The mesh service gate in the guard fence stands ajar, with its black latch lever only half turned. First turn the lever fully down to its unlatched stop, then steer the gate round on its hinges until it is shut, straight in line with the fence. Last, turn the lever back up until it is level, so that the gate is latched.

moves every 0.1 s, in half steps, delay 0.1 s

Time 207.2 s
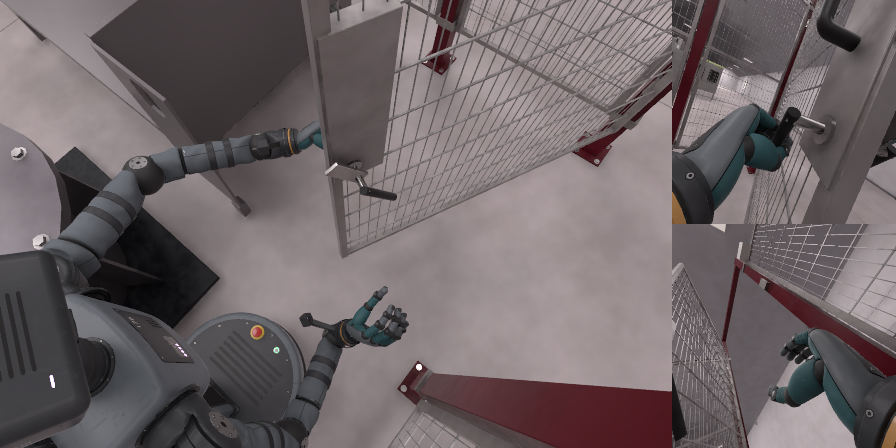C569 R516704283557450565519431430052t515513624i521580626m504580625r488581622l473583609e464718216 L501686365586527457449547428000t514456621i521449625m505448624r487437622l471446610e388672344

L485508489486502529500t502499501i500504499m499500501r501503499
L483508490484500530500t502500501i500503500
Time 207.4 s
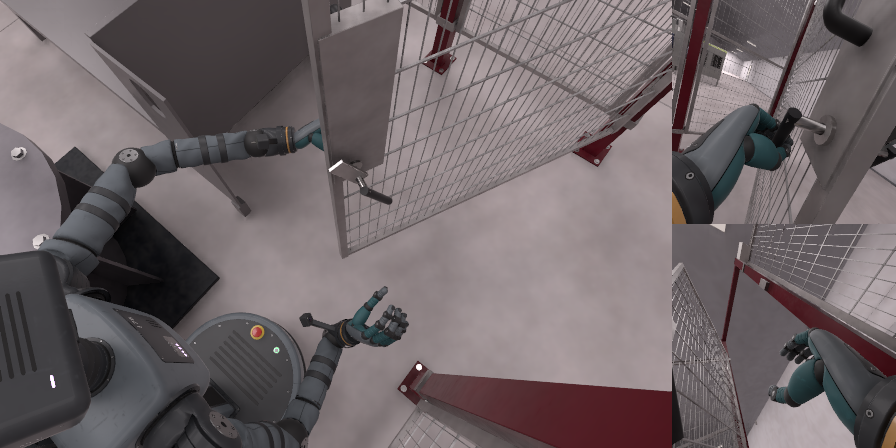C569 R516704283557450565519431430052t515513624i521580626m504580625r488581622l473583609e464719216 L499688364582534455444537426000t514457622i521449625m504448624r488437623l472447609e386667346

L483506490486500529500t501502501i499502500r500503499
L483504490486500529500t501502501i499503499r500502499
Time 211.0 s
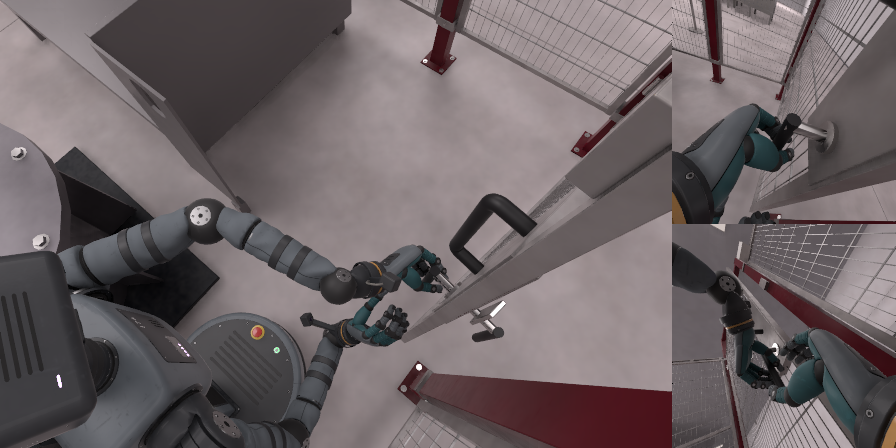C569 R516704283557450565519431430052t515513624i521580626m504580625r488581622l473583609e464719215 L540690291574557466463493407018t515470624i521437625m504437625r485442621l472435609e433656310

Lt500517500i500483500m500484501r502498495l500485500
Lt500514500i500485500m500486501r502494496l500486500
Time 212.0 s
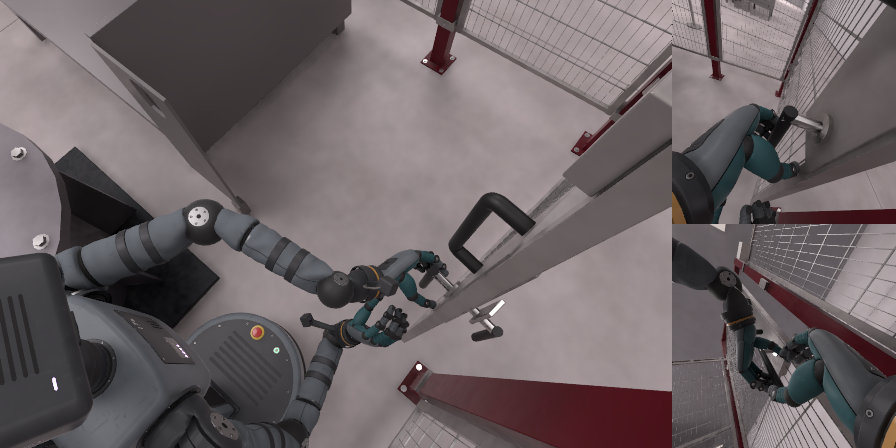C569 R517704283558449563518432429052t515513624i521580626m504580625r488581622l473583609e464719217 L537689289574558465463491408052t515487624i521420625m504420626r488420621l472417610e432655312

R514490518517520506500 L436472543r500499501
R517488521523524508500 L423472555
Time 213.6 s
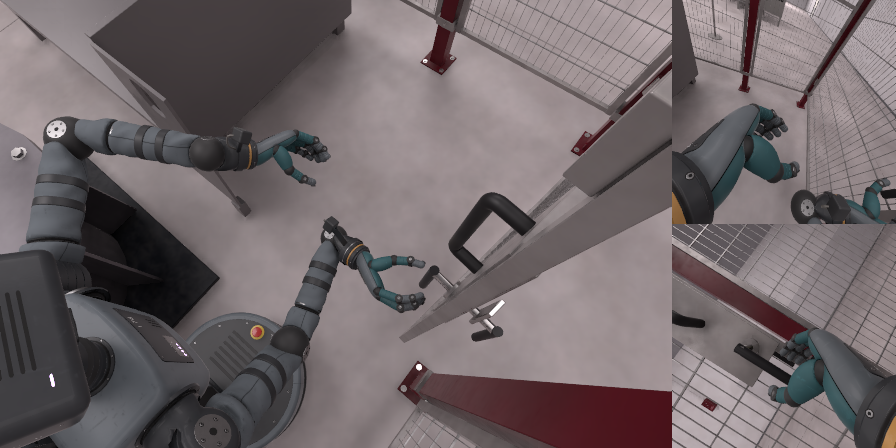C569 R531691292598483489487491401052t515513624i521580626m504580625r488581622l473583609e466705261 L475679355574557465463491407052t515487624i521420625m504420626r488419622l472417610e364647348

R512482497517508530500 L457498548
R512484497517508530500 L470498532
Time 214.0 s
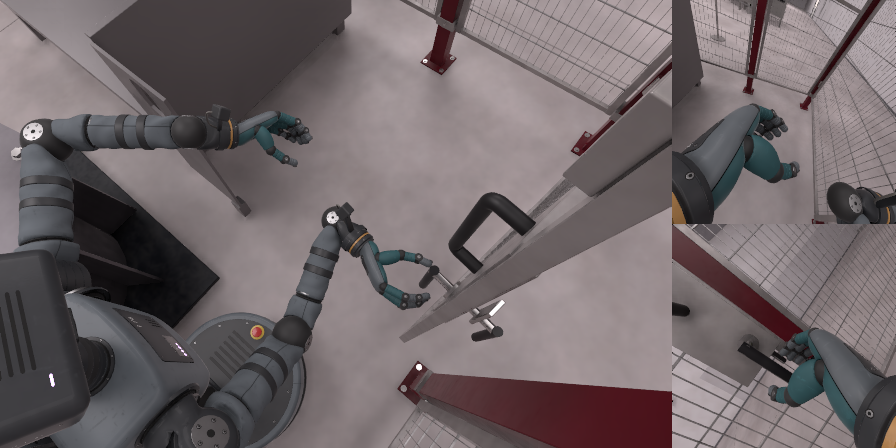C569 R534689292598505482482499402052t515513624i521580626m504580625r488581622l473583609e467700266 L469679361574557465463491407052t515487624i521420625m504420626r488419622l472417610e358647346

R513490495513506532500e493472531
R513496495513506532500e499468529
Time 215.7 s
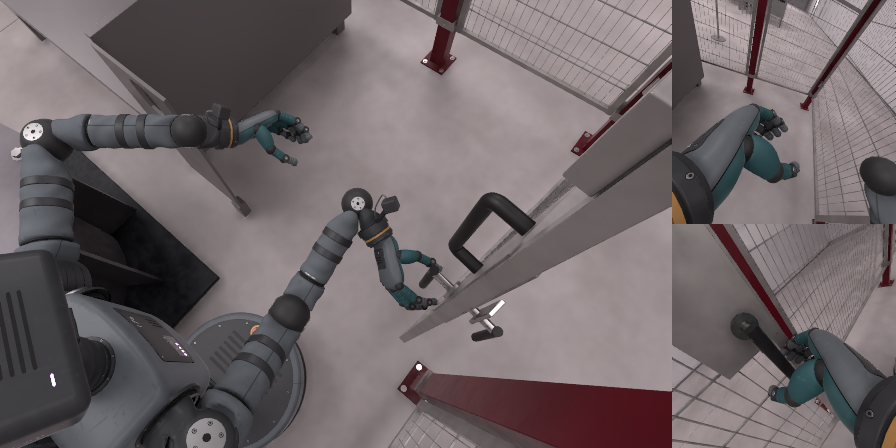C569 R538694290588542477474502404052t515513624i521580626m504580625r488581622l473583609e467691274 L470679361574557465464491407052t515487624i521420625m504420626r488419622l472417610e358647347

R503522497501506519500
R504522498500506517500t500505500i500495500m500495500r500495500l500496500e508470514
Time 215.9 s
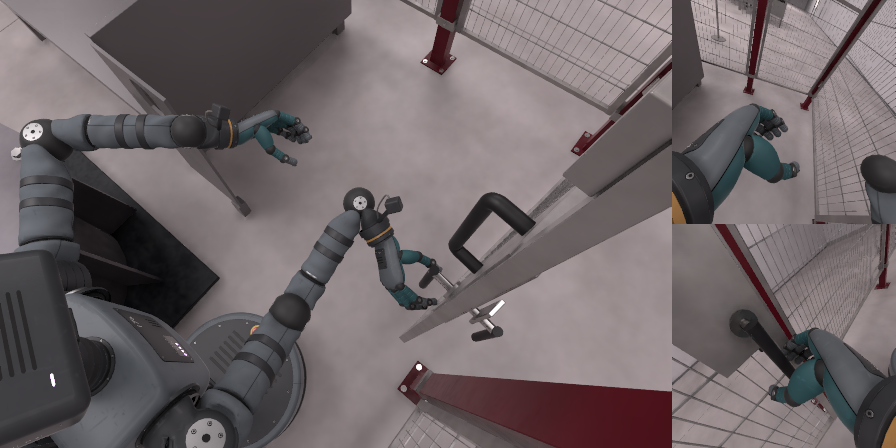C569 R538698290583549474471500404044t515517624i521576626m504576625r488577622l472579609e468689275 L470679361574557465464491407052t515487624i521420625m504420626r488419622l472417610e358647347

R503514497501502513500t500504500i500494500m500495500r500495500l500496500e505478511
R501506497t500504500i500494500m500495500r500495500l500496500e502488506
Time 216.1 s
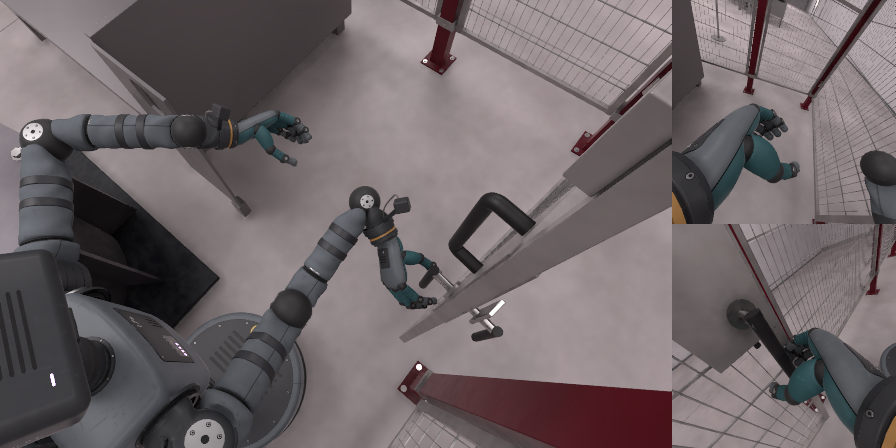C569 R539699290581553474470499404038t515519624i521573626m504573625r488574622l472577609e468687276 L470679361574557465464491407052t515487624i521420625m504420626r488419622l472417610e358647347

R502502495501500502500i500494500m500495500r500495500l500496500e505494502
R509500485501500502500t500504500i500494500m500495500r500495500l500496500e510504494
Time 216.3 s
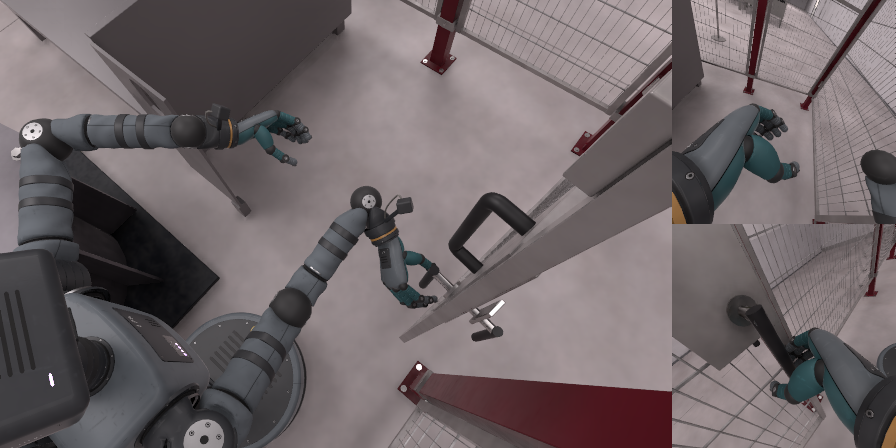C569 R539699290581553474470499404034t515521624i521570626m504571625r488572622l472575609e468687276 L470679361574557465464491407052t515487624i521420625m504420626r488419622l472417610e358647347

R519500473501498502500i500494500m500495500r500495500l500496500e517516482
R531500459499496503500t499504500i500494500m500495500r500495500l500495500e525524471
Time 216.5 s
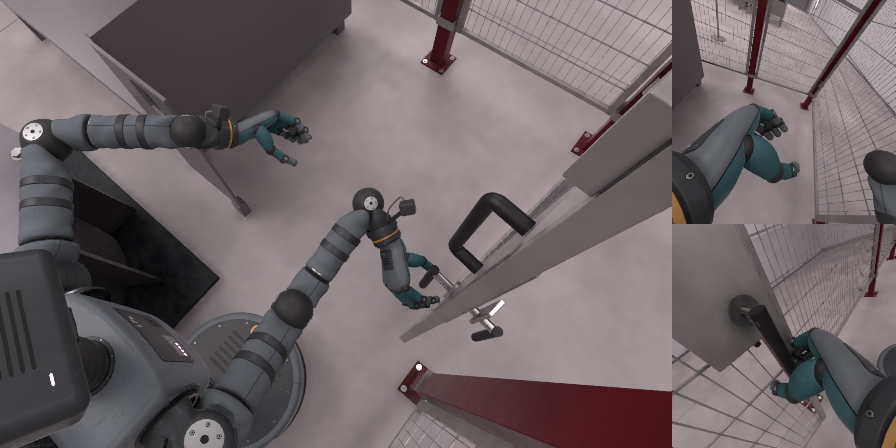C569 R541699288581554475471499404028t516523624i521564625m504568625r488569622l472573609e469689274 L469679361574557465464491407052t515487624i521420625m504420626r488419622l472417610e358647347

R542498449498494501500t499504500i500496500m500495500r500495500l500495500e535526460
R559498437498492501500t500504500i501498501m500495500r500495500l500495500e546526449
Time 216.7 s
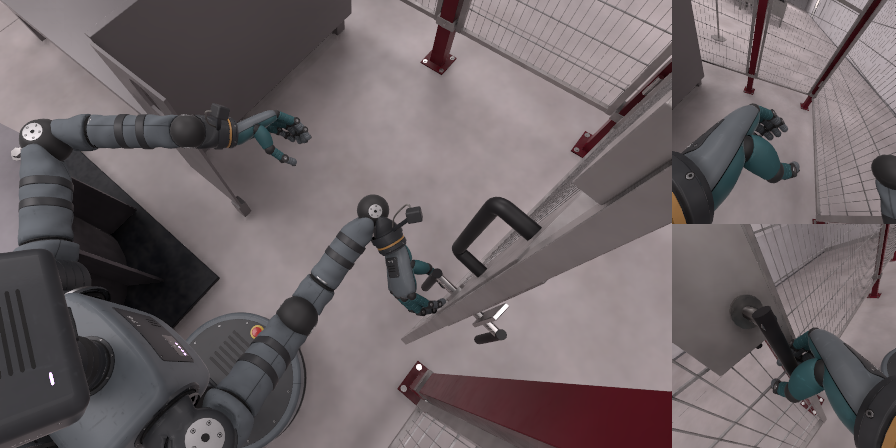C569 R546699282581554477474498403020t515526624i520557624m504564625r488565622l472569609e473692270 L469679361574557465464491407052t515487624i521420625m504420626r488419622l472417610e358647347

R571500430500490500500t500504500i501499501m500495500r500495500l500495500e545524447
R573500429500490500500t500505500i500499501m500495500r500495500l500495500
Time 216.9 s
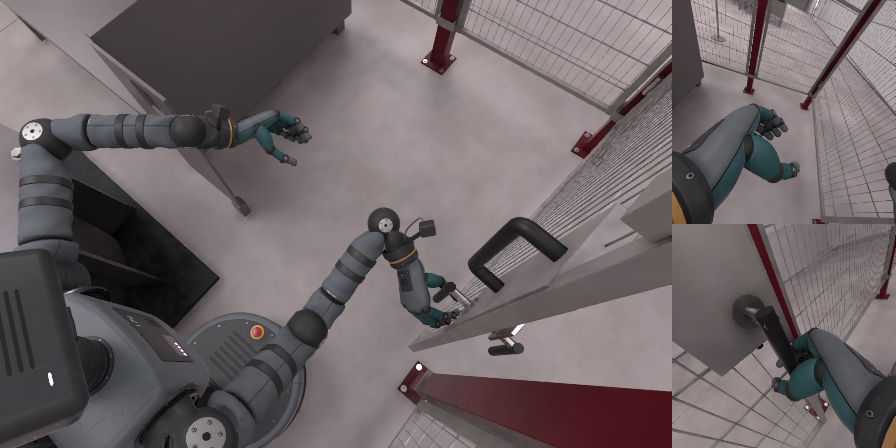C569 R552699276581554479477498403016t515527624i521555624m504561625r488562622l472566609e478695264 L470679361574557465463491407052t515487624i521420625m504420626r488419622l472417610e358647347

R568500434500492500500t500505500i500498501m500495500r500495500l500494500
R556500447500494500500t500505500i500497501m500495500r500494500l500494500
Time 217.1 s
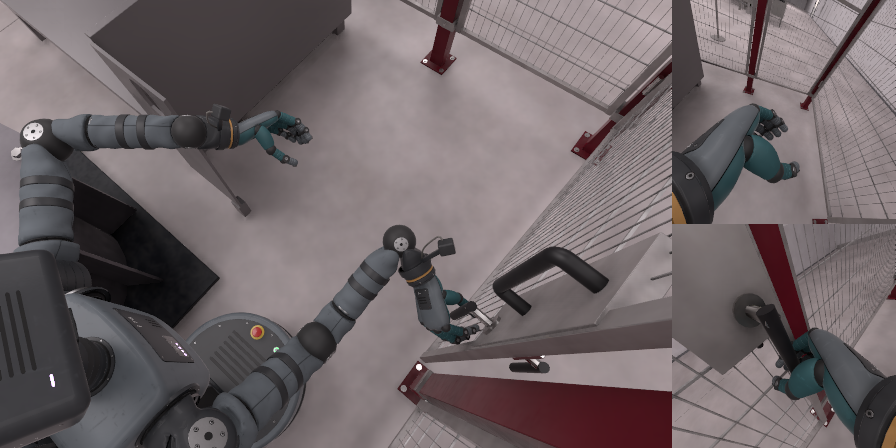C569 R562700267582555482480498402010t515531624i521555625m504557626r488558622l472562609e481697259 L470679361574557465464491407052t515487624i521420625m504420626r488419622l472417610e358647347

R544498459499494498500t500505500i500496500m500495500r500494500l500494500
R531498470t500505500i500496500m500495500r500494500l500494500e521500476
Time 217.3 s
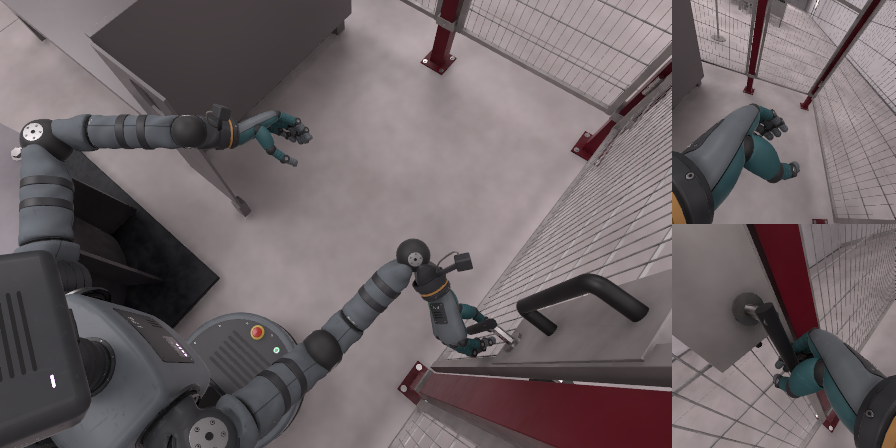C569 R566699264582554484482497402006t515533624i521553626m504555626r488555622l472559609e483697256 L470679361574557465464491407052t515487624i521420625m504420626r488419622l472417610e358647347

R521498478500496500500t500505500m500495500l500494500e520496481
R521498487t500505500i500499500r500497500e516490491
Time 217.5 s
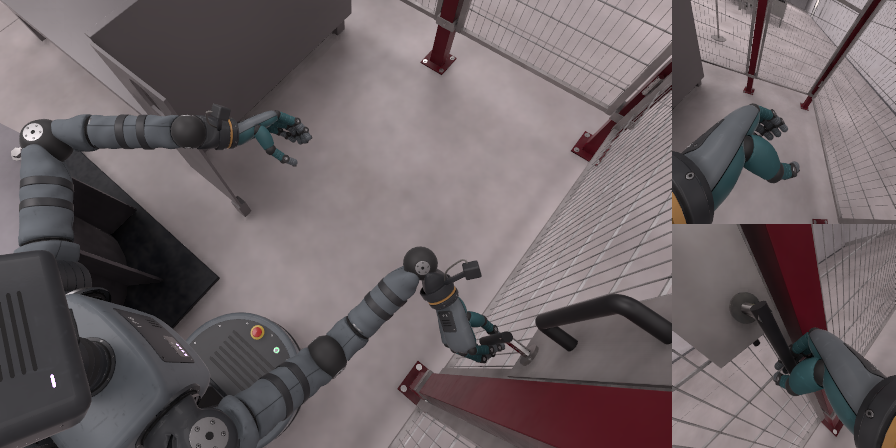C569 R569699262583554485484497401000t515537624i521551626m504551626r488552622l472554610e485697254 L470679361574557465464491407052t515487624i521420625m504420626r488419622l472417610e358647347

R519500492t500505500
R514500497t500505500
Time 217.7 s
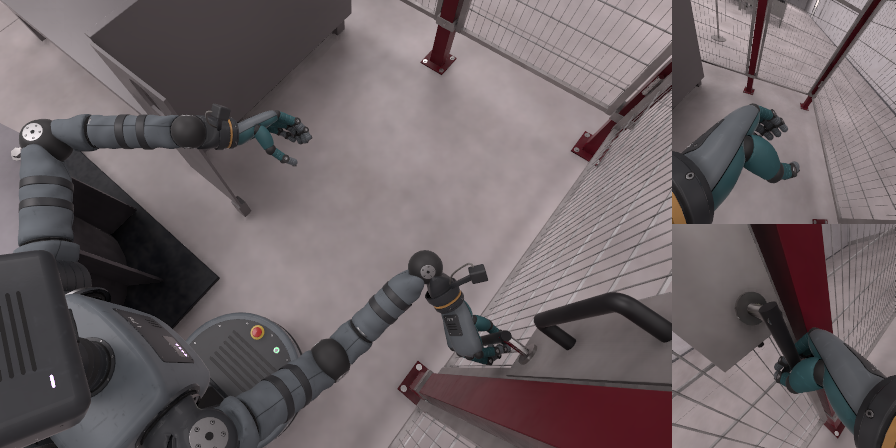C569 R571700261583554485484497401000t515539625i521551626m504550626r488551622l472553609e487696253 L470679361574557465464491407052t515487624i521420625m504420626r488419622l472417610e358647347

R509498496t501510497i500495498m500497499
Rt502520491i499488495m500495497
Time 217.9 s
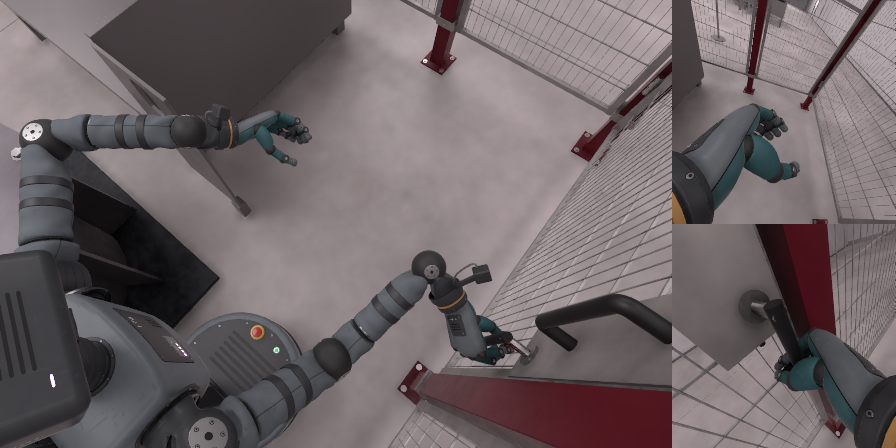C569 R572700261583554485484497401000t515541625i521550625m504550625r488551622l472553609e487695254 L470679361574557465464491407052t515487624i521420625m504420626r488419622l472417610e358647347

Rt504529486i498484493m501493496
Rt506535479i498480489m501491494
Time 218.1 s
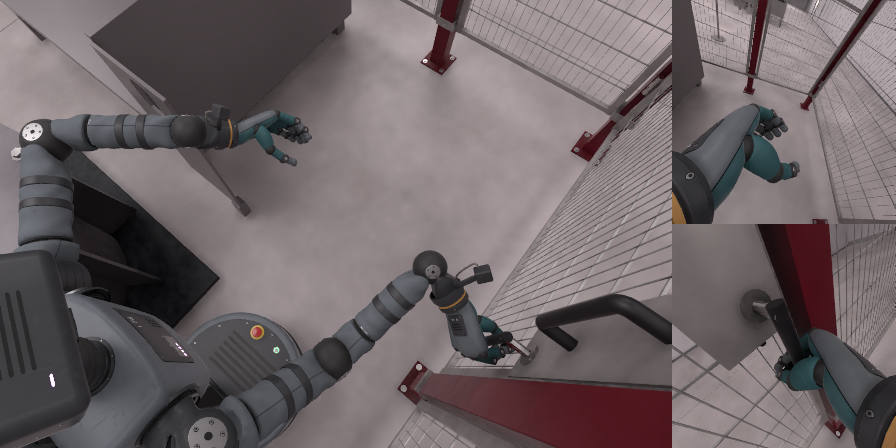C569 R572700261583554485484497401000t514544623i522549625m504548625r488551622l472553609e487695254 L470679361574557465464491407052t515487624i521420625m504420626r488419622l472417610e358647347

Rt507537477i497479488m501491494
R501498497502500499500
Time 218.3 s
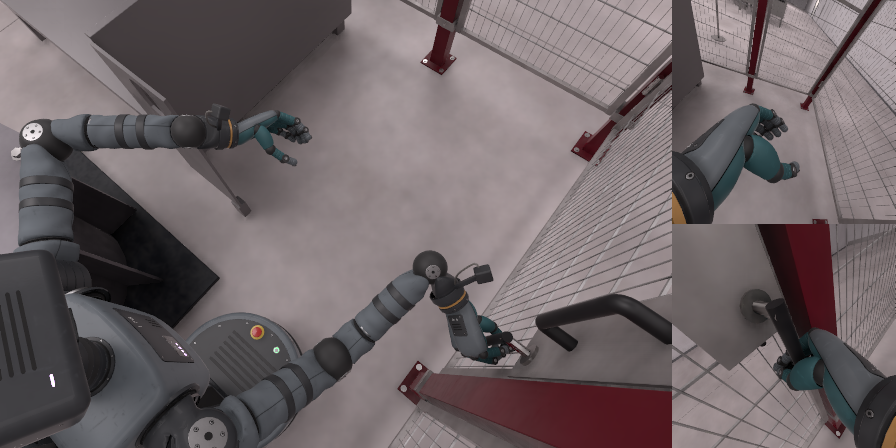C569 R572699261583554485484497401000t514547622i521549625m505549625r488551622l472553609e487695254 L470679361574557465464491407052t515487624i521420625m504420626r488419622l472417610e358647347

R507498501508500493500t507533479m500490494
R514498507516500487500
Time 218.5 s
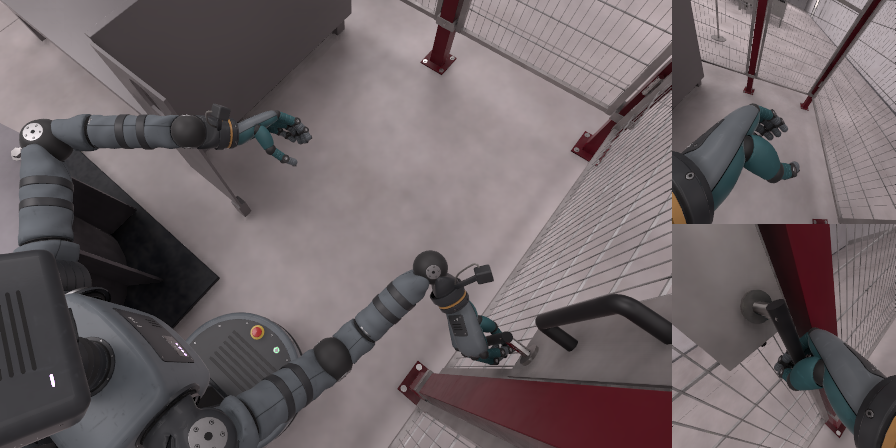C569 R573699262584553487484500401000t514547622i521550625m505550625r488551622l472553609e487695254 L470679361574557465464491407052t515487624i521420625m504420626r488419622l472417610e358647347

R518494512521500483500
R521490515526500479500
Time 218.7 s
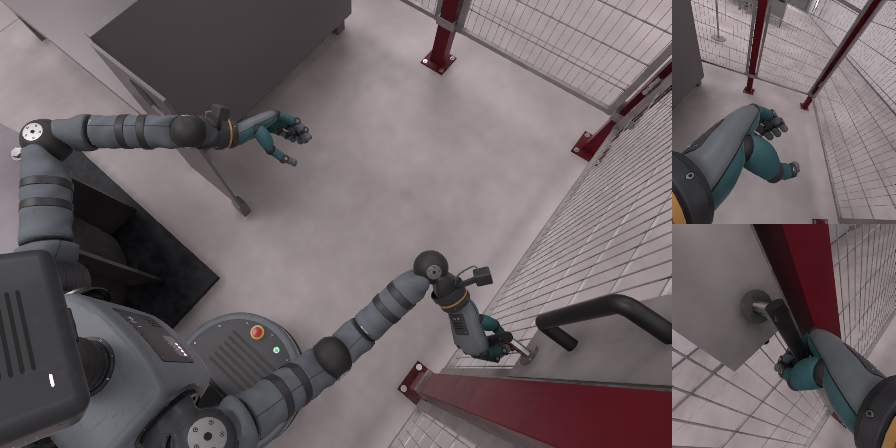C569 R574699264587548490484509402000t513547622i521549625m504549625r488551622l472553609e487694255 L470679361574557465464491407052t515487624i521420625m504420626r488419622l472417610e358647347

R522488517528500478500
R525486518530500477500i497477488m501488494r501494497l501496500
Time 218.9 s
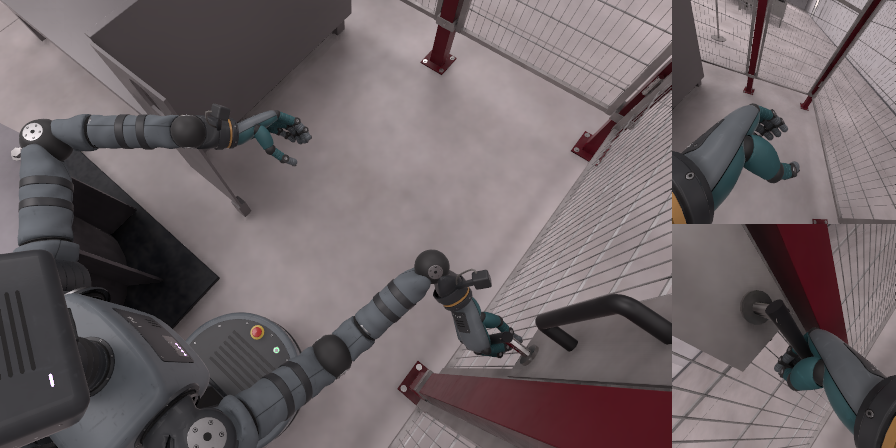C569 R577697267592540496486523404000t513548622i521548624m504550625r487551622l472553609e487694255 L469679361574557465464491407052t515487624i521420625m504420626r488419622l472417610e358647347

R525486518529500475500
R522482517527500476500m501487494
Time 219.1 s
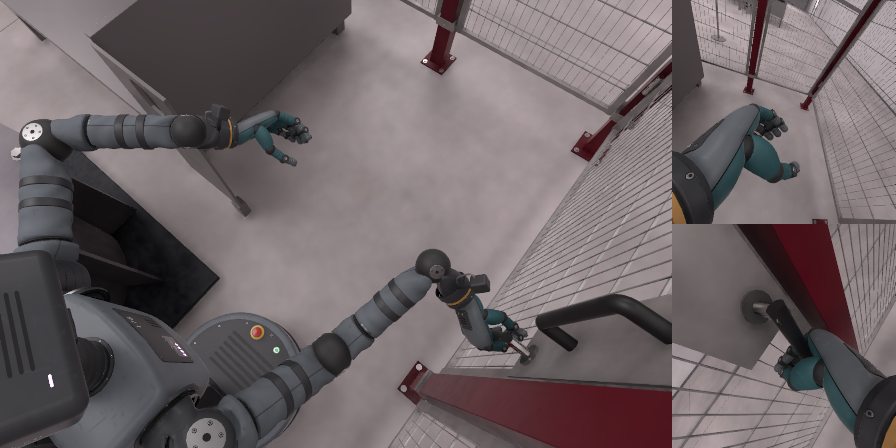C569 R579696269594534499488532406000t513547622i521547624m506550625r488547620l472550610e487693256 L469679361574557465464491407052t515487624i521420625m504420626r488419622l472417610e358647347

R521478515529500475500m499487493
R521476515529500475500
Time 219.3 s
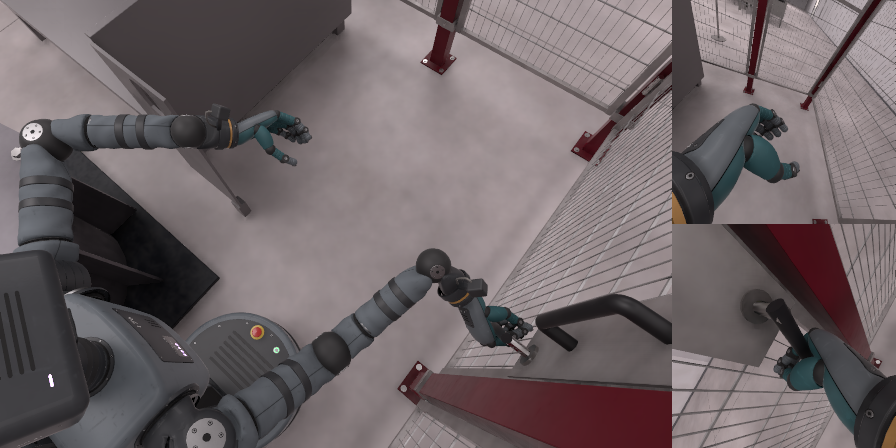C569 R581694271597526503491542410000t513547622i521546624m504549625r488546620l472549610e487693257 L470679361574557465464491407052t515487624i521420625m504420626r488419622l472417610e358647347

R519474514530502477500i497480489
R516474513530502477500
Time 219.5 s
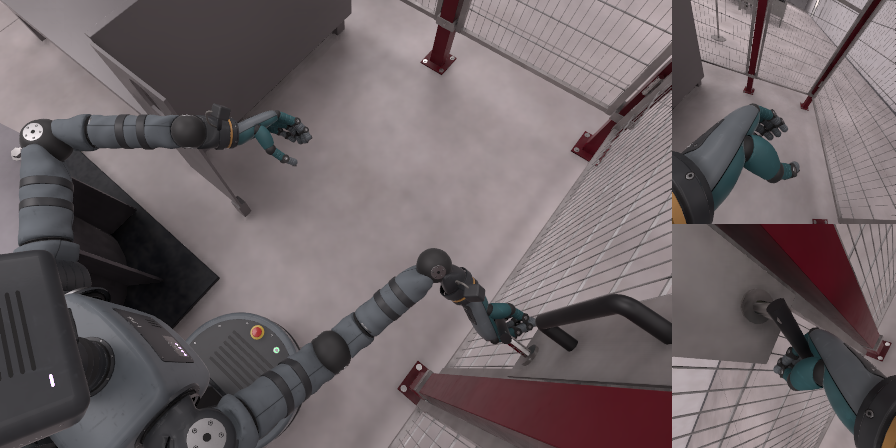C569 R583690273599515505496555416000t513547622i521545624m504549625r488546620l472549610e487693257 L470679361574557465464491407052t515487624i521420625m504420626r488419622l472417610e358647347

R515472511527500476500e508492499
R513470510527500476500
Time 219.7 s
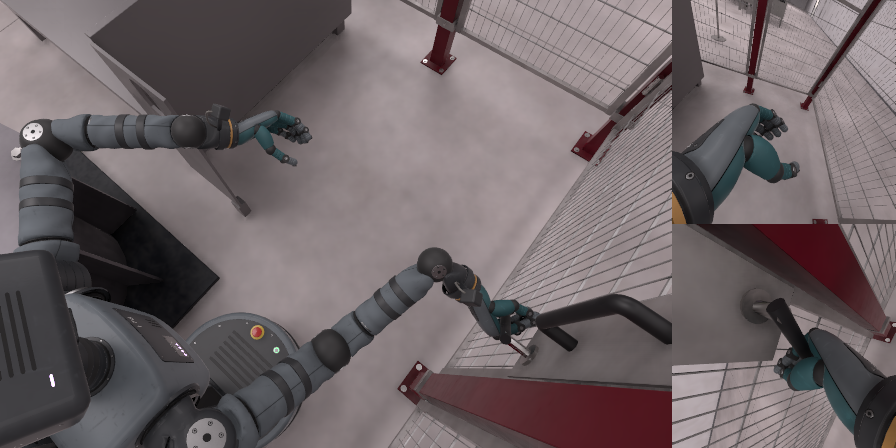C569 R584688275599508506500561421000t512547622i521545624m504549625r488546620l472549610e487693257 L470679361574557465464491407052t515487624i521420625m504420626r488419622l472417610e358647347

R513468510530502477500
R510466509530502477500
